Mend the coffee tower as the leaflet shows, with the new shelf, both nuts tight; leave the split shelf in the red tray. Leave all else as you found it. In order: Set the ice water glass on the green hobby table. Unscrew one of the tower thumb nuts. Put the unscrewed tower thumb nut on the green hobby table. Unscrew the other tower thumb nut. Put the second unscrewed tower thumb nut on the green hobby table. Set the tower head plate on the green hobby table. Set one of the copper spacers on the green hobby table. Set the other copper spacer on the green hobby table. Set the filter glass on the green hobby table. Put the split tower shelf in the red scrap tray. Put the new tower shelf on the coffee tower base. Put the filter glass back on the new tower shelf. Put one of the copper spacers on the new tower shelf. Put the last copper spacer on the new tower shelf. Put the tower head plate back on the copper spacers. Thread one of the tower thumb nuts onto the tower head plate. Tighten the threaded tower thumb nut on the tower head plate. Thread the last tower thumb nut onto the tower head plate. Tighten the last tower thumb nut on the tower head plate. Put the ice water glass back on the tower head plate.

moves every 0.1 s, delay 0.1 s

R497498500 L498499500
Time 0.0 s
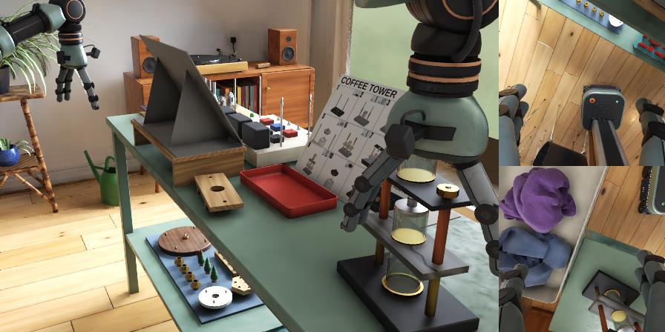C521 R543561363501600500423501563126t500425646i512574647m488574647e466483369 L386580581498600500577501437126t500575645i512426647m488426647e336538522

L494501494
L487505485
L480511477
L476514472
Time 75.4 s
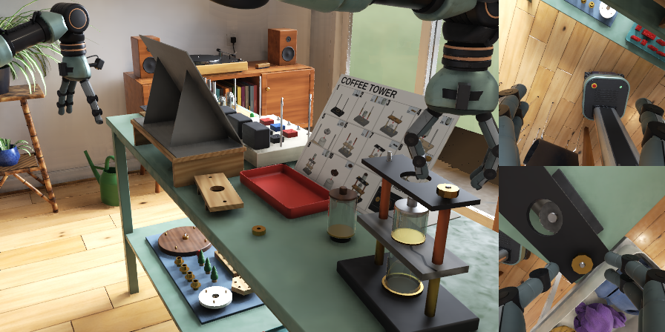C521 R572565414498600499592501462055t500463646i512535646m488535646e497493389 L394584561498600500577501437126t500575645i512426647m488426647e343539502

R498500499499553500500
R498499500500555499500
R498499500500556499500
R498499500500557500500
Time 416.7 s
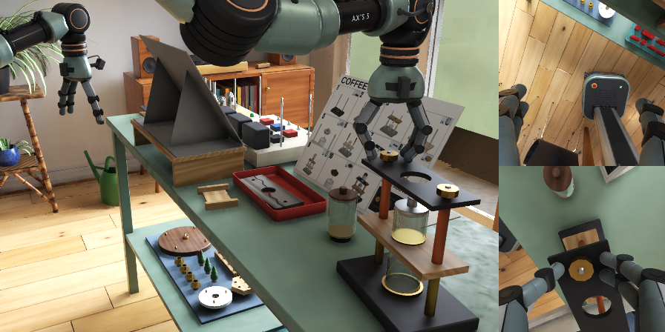C521 R561570452499600499599501512042t500470645i512529646m488529646e494511408 L395584561498600500577501436126t500575645i512426647m488426647e344539502

R498498500500458500500
R498498499500473500500
R498498499500488500500
hold
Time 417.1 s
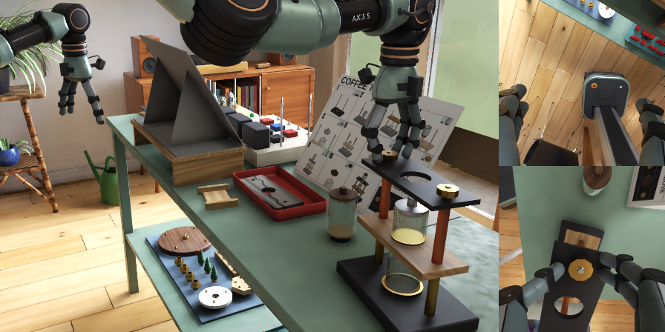C521 R561570453499600499582501558042t500470645i512529647m488529646e494511408 L395584561498600500577501437126t500575645i512426647m488426647e344539502

hold
R498499499t500499500
R498499498t500505499i500496499m500496499
R499499498t500502500i500497500m500497500
Rt500504500i500495500m500496500
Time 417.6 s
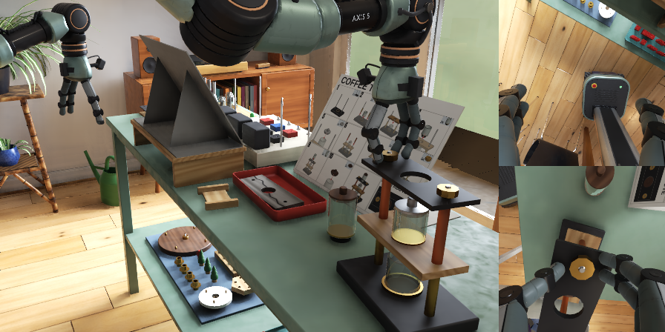C521 R561570452499600499581501558039t500472645i512528646m488527646e494511407 L395584561498600500577501437126t500575645i512426647m488426647e344539502

Rt500503501m500496501
Ri500496500m500496500
Rt500504500i500496500m500496500
Rt500505500i500496500m500495500
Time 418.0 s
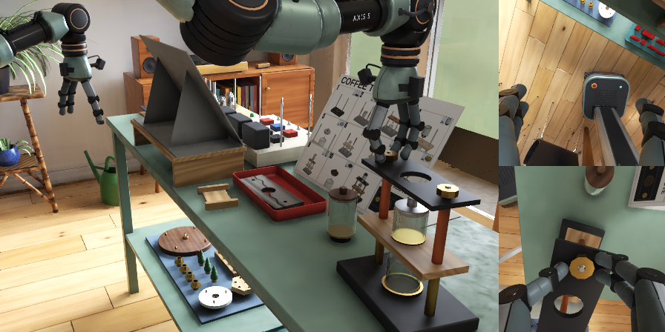C521 R561570452499600499581501558031t500475645i512523646m488523646e494511407 L395584561498600500577501437126t500575645i512426647m488426647e344539502

Rt500505500i500496500m500495500
Rt500502500i500496500m500495500
Rt500499500i500496500m500495500
Rt500498500i500495500m500495500
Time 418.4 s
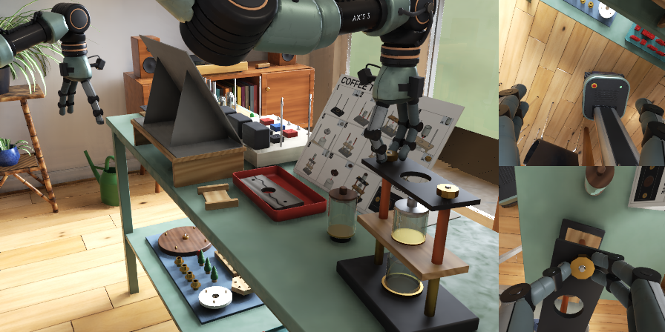C521 R561570452499600499581501558022t500479645i512519646m488518646e494511407 L395584561498600500577502437126t500575645i512426647m488426647e344539502

Ri500501500m500495500
Rt500510497i500494498m500494498
Rt500523491i500485494m500486494
Rt500531484i500477490m500479489
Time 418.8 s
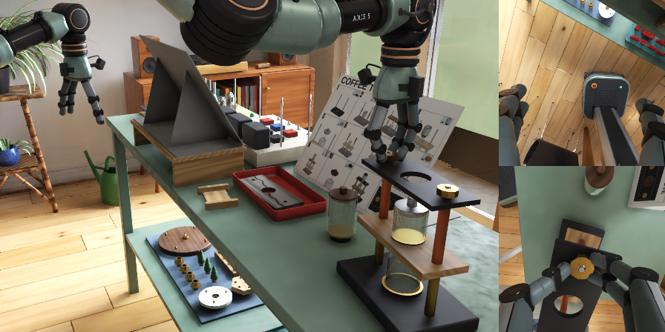C521 R561570452499600499581502558018t500480645i512517646m488513646e494511407 L395584561498600500577501437126t500575645i512426647m488426647e344539502

R499498500500503500500i500477490
R499498500500514500500t500529485i500476489m500479490
R499497500500523500500t500527486i500478490
R499497500500519500500
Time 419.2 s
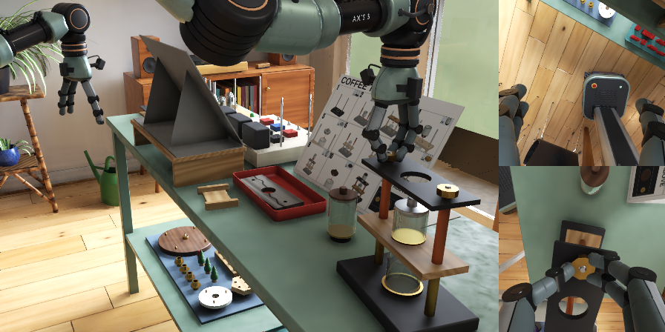C521 R561570452499600499588502547012t500483644i512514645m488511645e494511407 L395584561498600500577502436126t500575645i512426647m488426647e344539502

hold
hold
hold
R499497500500514499500
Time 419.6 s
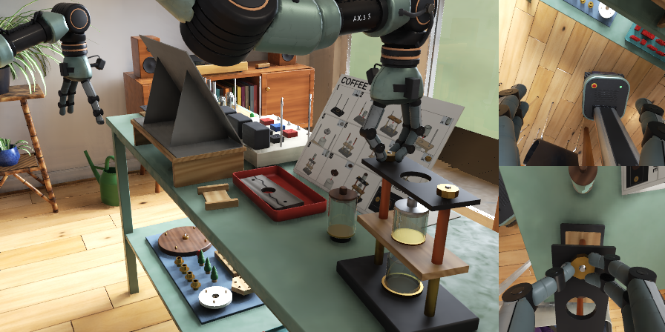C521 R561570451498600499593502537012t500483644i512514645m488510645e494511407 L395584561498600500577502436126t500575645i512426647m488426647e344539502

R499497500500526499500
R499497500500520500500
Rm500483492
hold
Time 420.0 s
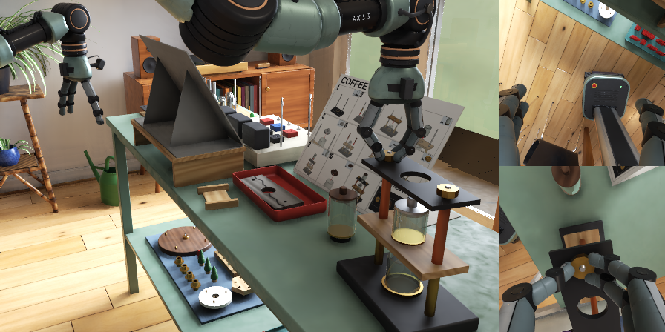C521 R561570451498600499599502514012t500483644i512514645m488510645e494511407 L395584561498600500577501437126t500575645i512426647m488426647e344539502

hold
R499497499500515499500
R499497499500526500500
R499497499499521500500
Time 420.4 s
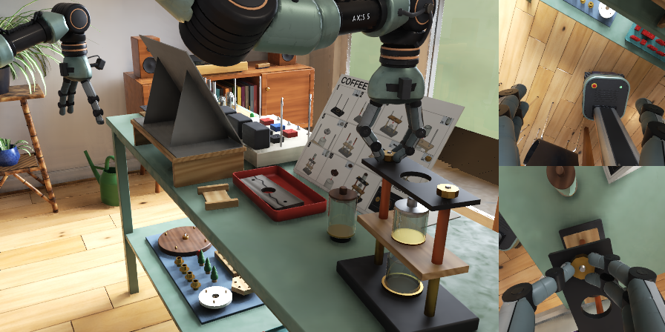C521 R560570451499600500600501501012t500483644i512514645m488510645e494511407 L395584561498600500577502437126t500575645i512426647m488426647e344539502

hold
hold
R500497498500502500500
hold
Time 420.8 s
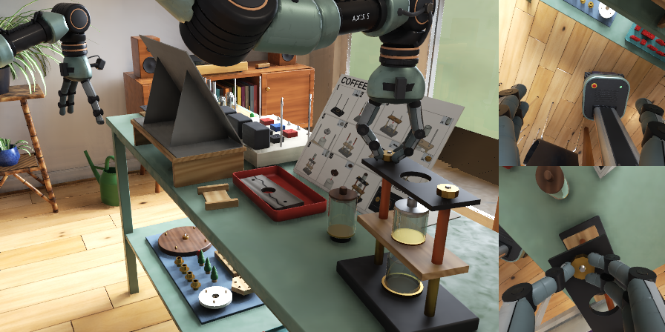C521 R560570451498600499600502490012t500483644i512514645m488510645e494511407 L395584561498600500577501437126t500575645i512426647m488426647e344539502

Rt500521491i500483493m500486494
Rt500507497i500494498m500495498
Rt500499500i500501500m500501500
R499498498t500498500i500502500m500502500
Rt500498500i500503500m500503500
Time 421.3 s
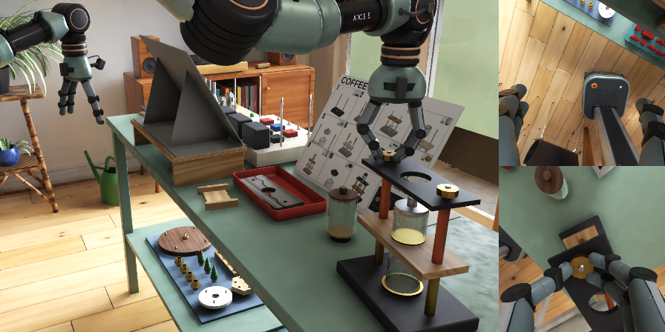C521 R561570451498600499599502489017t500480645i512517646m488511645e494511407 L395584561498600500577501436126t500575645i512426647m488426647e344539502

Rt500498499i500503499m500505500
Rt500488500i500513500m500517501
Rt500483500i500516500m500520501
Rt500488501i500513501
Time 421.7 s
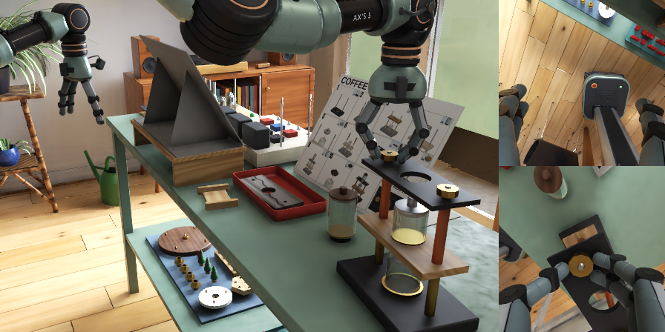C521 R561570450498600499599502488033t500473645i512524646m488521646e494510407 L395584561498600500577501436126t500575645i512426647m488426647e344539502

Rm500509500
Rm500504500
hold
R498498501t500499500i500502500m500502500
R498494503m500502500
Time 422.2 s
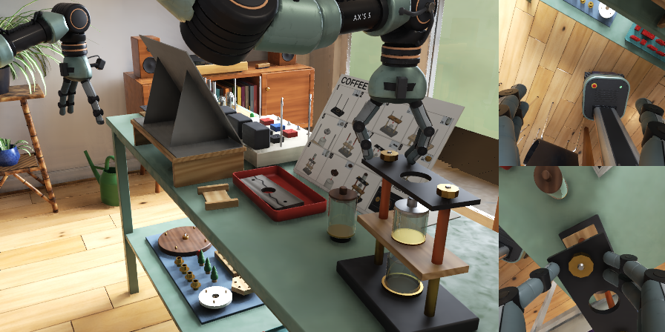C521 R561570450498600499599502488053t500464645i512534647m488534646e494510407 L395584561498600500577502437126t500575645i512426647m488426647e344539502

R499490504t500496500i500505500m500505500
R499486502t500494500i500506500m500506500
R498484500t500495500
R498488499
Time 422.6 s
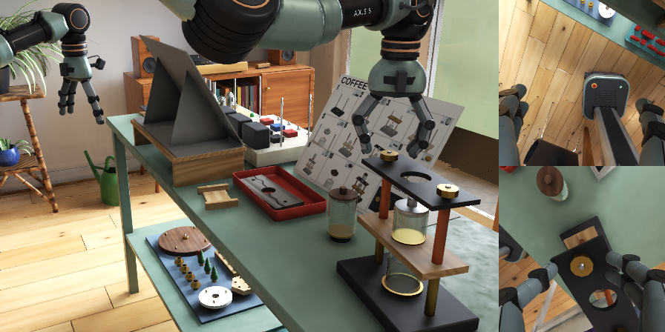C521 R561567452498600499599502488060t500461645i512538647m488538646e494510407 L395584561498600500577501437126t500575645i512426647m488426647e344539502

Rm500502500
hold
hold
R497497506t500497500i500504500m500503500
